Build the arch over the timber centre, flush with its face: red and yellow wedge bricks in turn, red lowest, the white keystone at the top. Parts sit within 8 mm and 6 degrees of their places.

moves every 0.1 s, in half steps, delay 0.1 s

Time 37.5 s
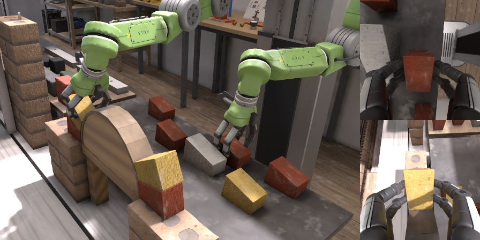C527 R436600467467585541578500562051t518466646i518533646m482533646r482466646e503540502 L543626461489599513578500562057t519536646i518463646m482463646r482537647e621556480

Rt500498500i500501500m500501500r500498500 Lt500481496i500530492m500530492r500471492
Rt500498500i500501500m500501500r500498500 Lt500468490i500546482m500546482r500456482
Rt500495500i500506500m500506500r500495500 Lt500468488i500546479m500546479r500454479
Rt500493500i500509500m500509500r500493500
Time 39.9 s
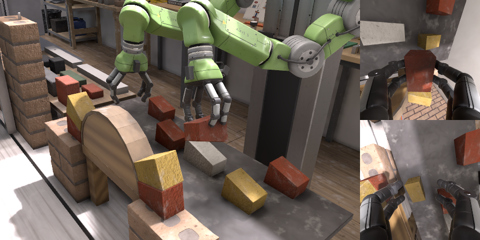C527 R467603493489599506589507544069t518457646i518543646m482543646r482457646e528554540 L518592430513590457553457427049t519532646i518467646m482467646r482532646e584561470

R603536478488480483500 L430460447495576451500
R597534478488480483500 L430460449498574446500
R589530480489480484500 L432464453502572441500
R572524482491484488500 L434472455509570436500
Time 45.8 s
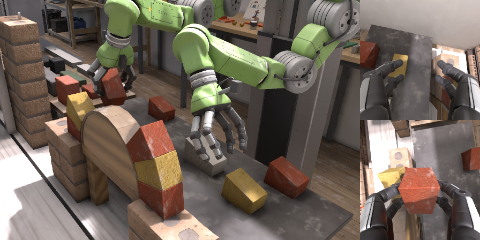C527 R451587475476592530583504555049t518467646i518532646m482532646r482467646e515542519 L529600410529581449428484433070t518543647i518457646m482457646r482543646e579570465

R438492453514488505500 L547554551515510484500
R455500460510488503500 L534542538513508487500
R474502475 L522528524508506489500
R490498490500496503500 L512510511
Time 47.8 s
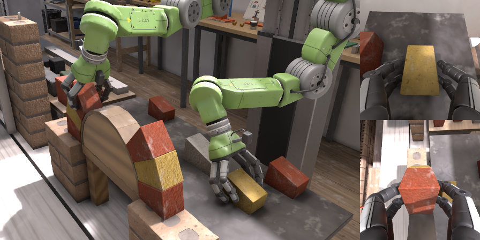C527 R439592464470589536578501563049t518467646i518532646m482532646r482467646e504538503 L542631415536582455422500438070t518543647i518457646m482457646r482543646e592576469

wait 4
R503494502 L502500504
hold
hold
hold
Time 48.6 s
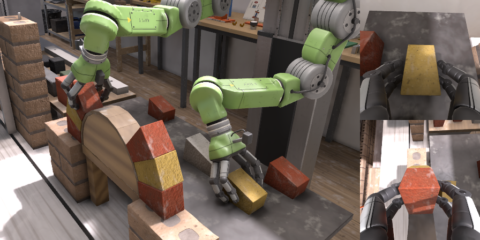C527 R439592464470589536578501563049t518467646i518532646m482532646r482467646e504538504 L542632416536582455422500438070t518543647i518457646m482457646r482543646e592576470

R503498502t500517496i500475493m500475493r500525493 Lt500495500i500506501m500506501r500494501
Rt500501500i500499500m500499500r500501500 Lt500489500i500512501m500511501r500488501
Rt500499500i500501500m500501500r500499500 Lt500488499i500512500m500512500r500488500
Rt500499500i500501500m500501500r500499500 Lt500496499i500505499m500506499r500495499
Rt500499500i500501500m500501500r500499500 Lt500485496i500522494m500522494r500477494
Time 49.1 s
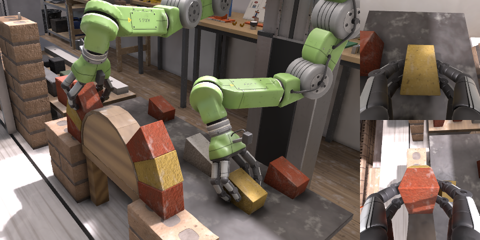C527 R439592464470589536578501563054t518465646i518535646m482535646r482465646e504538504 L542632415536582455422500438053t518535647i518466647m482466647r482535647e592576469

Rt500498500i500502500m500502500r500498500 Lt500472491i500540484m500539484r500459484
Rt500492500i500509500m500509500r500492500 Lt500465487i500547478m500547478r500451477
Ri500508500m500508500
Rt500495500m500506500r500495500
Ri500502500m500502500 Lr500453478
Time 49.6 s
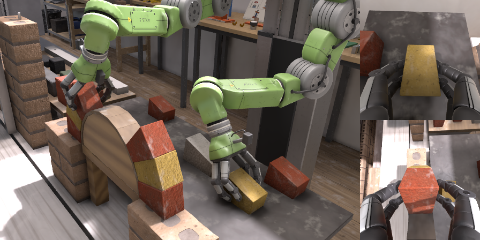C527 R439592464470589536578501563068t518457646i518542646m482542646r482458646e504538504 L542632416536582455422500438049t518533646i518468646m482468646r482533646e592576469

R496492509 L497488508502500501500
R487480520498500499500 L489472517503500502500
R475466536495500496500 L478452526505498506500
R464452551494500495500 L468430536506494512500
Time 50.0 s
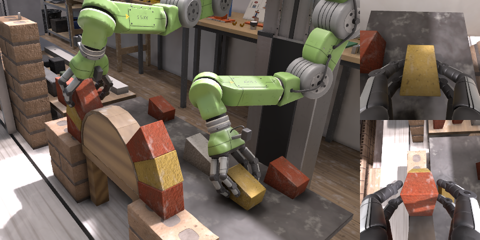C527 R437589466471589535578501563070t518457646i518543646m482543646r482458646e504537505 L540629418535583457422500438049t518533646i518468646m482468646r482533646e592576470

R461450561489504494500 L456418537501480521500
R469458564485506493500 L446416532492458534500
R494480564480508490500 L440424520483436542500
R524506564475512486500 L439432511481420548500
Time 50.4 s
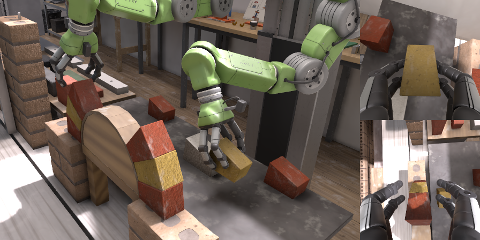C527 R430580479476593526580503561070t518457646i518543646m482543646r482458646e501535513 L530613425526588461438484423049t518533646i518468646m482468646r482533646e588572469

R547522566472516484500 L441438505481410551500
R559528568469518481500 L443440502481406551500
R565538557470512480500 L445440503482406549500
R568550537473504479500 L444440505485406549500
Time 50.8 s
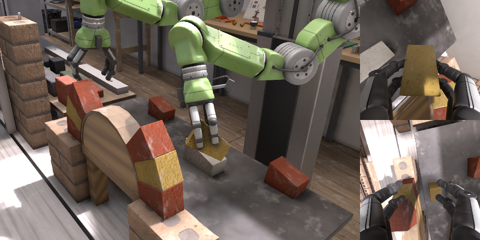C527 R440585492489599507586506550070t518457646i518543646m482543646r482458646e507542528 L517601426518591463509461408049t518533646i518468646m482468646r482533646e579565467

R567562511476496479500 L442438501489406547500
R567574488479488479500 L441436498490404546500
R559578472480484480500 L442436494493402542500
R545574464482484481500e509522504 L443436489495400539500e472462491
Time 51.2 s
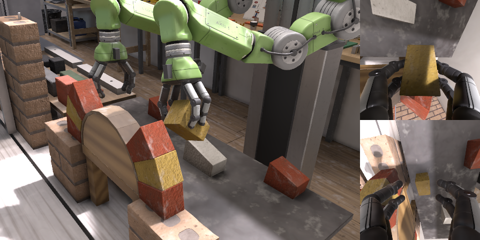C527 R454599492504599489584502554070t518457646i518543646m482543646r482458646e517551537 L504588426512593466577469444049t518533646i518468646m482468646r482533646e570554465

R532564464485486486500 L443440479496400535500
R523550470490490490500 L439448471497398530500
R513530480492494494500 L438460463501402526500
Re497508498 L439478458501410521500e435420460
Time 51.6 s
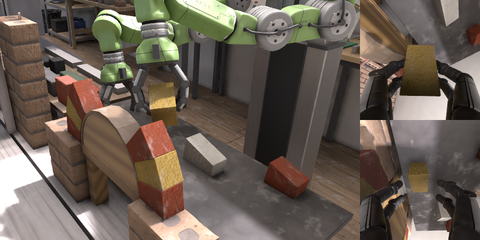C527 R461612485515597481579499561070t518457646i518543646m482543646r482458646e517556537 L491578421513595472599491514049t518533646i518468646m482468646r482533646e556541460

R501500498 L449490461501426516500
L460496470499444512500
L476500482500466507500
L492498494499486504500
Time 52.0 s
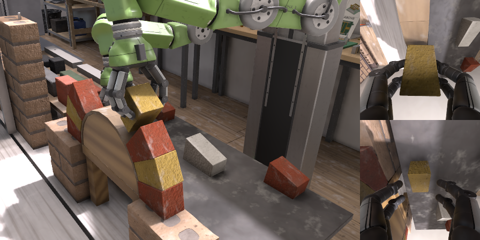C527 R461613484516597480579500562070t518457646i518543646m482543646r482458646e517557537 L480577413516597480580499560049t518533646i518468646m482468646r482533646e544527452

hold
hold
hold
R504512498 L503506500
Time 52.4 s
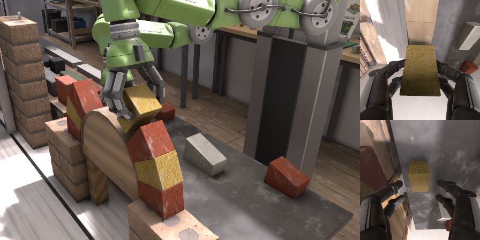C527 R461613484516597480579500562070t518457646i518543646m482543646r482458646e517557537 L480577413516597480578500562049t518533646i518468646m482468646r482533646e542526451

R505528496500498500500 L503516500500502503500
R506542495 L503520500
R506550495 L502516501
R506552495 L503510502500500500500
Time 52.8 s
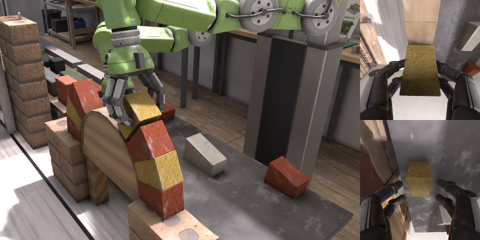C527 R461620483516597480578500563070t518457646i518543646m482543646r482458646e517558536 L480581413515597481579501562049t518533646i518468646m482468646r482533646e543528452

R506548495 L503506502
R507538498
R506526499
R503512500
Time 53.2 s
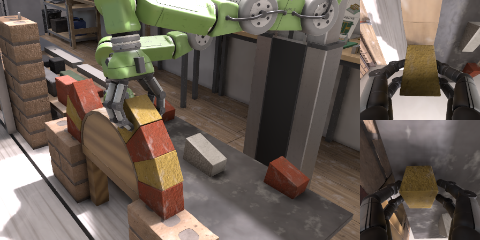C527 R462630482517597480578499562070t518457646i518543646m482543646r482458646e517561536 L480583413515597480579500562049t518533646i518468646m482468646r482533646e543530452

hold
hold
hold
Rt500506500i500494500m500494500r500506500 L502500501t500483496i500526493m500525493r500474493
Rt500512500i500489500m500489500r500511500 Lt500501500i500501500m500501500r500499500
